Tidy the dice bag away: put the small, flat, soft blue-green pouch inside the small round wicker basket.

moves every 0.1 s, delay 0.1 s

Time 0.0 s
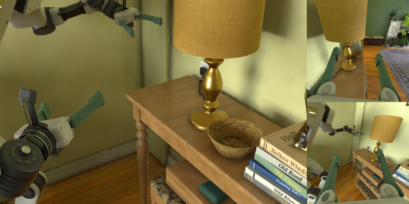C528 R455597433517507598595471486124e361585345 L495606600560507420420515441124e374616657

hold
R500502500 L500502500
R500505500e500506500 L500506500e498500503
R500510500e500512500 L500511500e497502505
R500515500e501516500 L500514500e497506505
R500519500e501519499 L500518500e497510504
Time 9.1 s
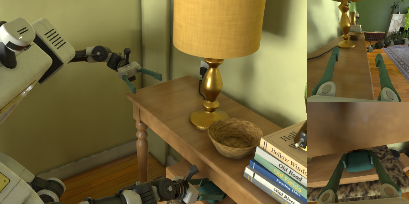C528 R555730505576543548553500415071e433686426 L495668600560507420420515442124e370663661

R465486477499498502500
R461483474498498503500
R463477474498498503500
R469467479498498503500e489498468
R478458485498499504500
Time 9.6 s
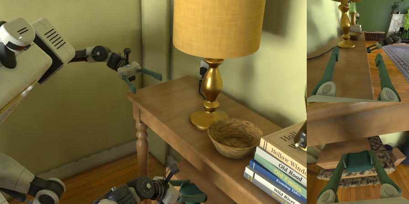C528 R536719492573548549555500417071e422691404 L495668600560507420420515442124e370663661

R489451491497499504500
R498447496497500504500
R501446498497501505500
R502446499497501505500
R503445499497501505500
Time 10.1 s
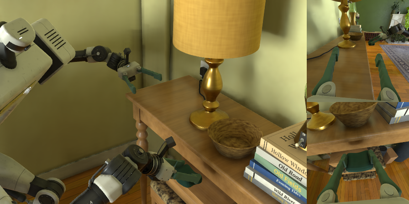C528 R531689488570556545554499416071e433677399 L495668600560507420420515442124e370663661

R503445500497501505500
R507446503497501505500
R513449507498502504500
R522455513499503502500e527446520
R530463519499503501500e522451522
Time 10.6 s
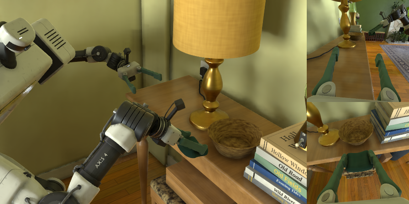C528 R537662491568561541552500414071e449652408 L495668600560507420420515442124e370663661

R539473523500503498500
R543484526502504496500
R543494527503504496500
R541499526503504495500
R535502522502503495500
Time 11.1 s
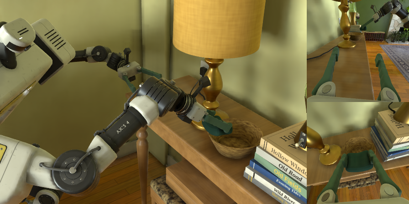C528 R557654503572558538547501412071e455640421 L495668600560507420420515442124e370663661

R528501517502502495500
R519501511502502496500
R511501507
R505500503500501498500
hold
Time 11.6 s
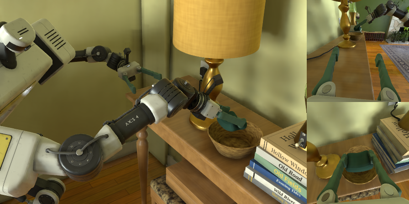C528 R569654510576553537544500410071e457636431 L495668600560507420420515442124e370663661

hold
hold
hold
Re500495498
Re501489496
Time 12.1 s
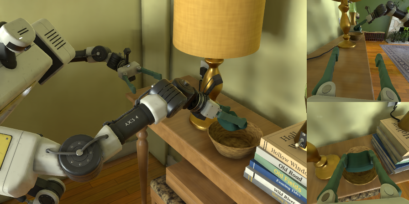C528 R569655510577553537544499410071e457636431 L495668600560507420420515442124e370663661

Re502486495
R500501500e502486495
Re501485496
R500500500
R501503501e501493501
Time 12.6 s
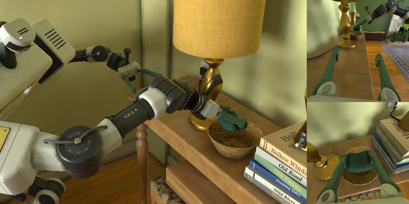C528 R569654510577552537543499410071e457630429 L495668600560507420420515442124e370663661

R504509502500500501500e501497505
R507513503500499502500e500502509
R508518504e500505512
R510523504499500502500
R510526504
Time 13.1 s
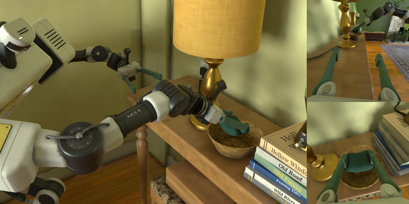C528 R572661511575554537544500410071e457629432 L495668600560507420420515442124e370663661

R508525505499500501500
R506524503499500501500
R504522502500500501500
R502519502500500501531
R502512500
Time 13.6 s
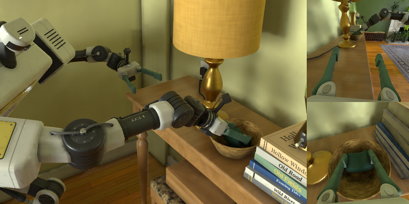C528 R576675513573557537544501410071e457633441 L495668600560507420420515442124e370663661

R501507500
hold
hold
hold
hold
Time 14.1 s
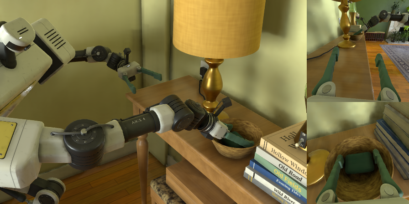C528 R576677513573557537544500410102e456634442 L495668600560507420420515442124e370663661

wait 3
R499497500
R497493499
R494486497
R491481495
R487474492500501500500
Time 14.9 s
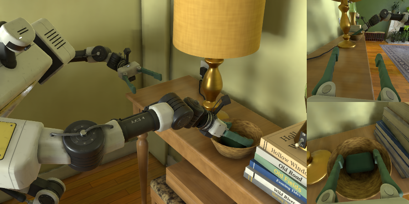C528 R575674513574557536544500410102e457633439 L495668600560507420420515442124e370663661

R483469490500501499510
R477467487501500498500e500493464
R473468484502499497517
R472471483502499497500
R474475485502500497506
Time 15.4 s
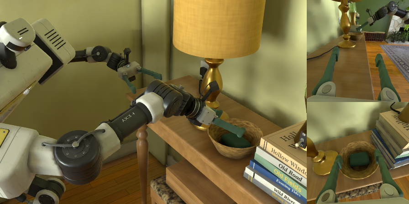C528 R562656505576553537544500410118e456630418 L495668600560507420420515442124e370663661

R479480488502500497500
R484485490501500498500
R489490493501500499500
R493493497501499499500
R497498498
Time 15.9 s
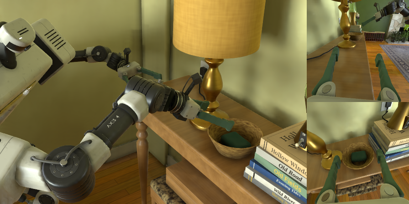C528 R553647500579548538543500410122e454631408 L495668600560507420420515442124e370663661

hold
hold
hold
hold
hold
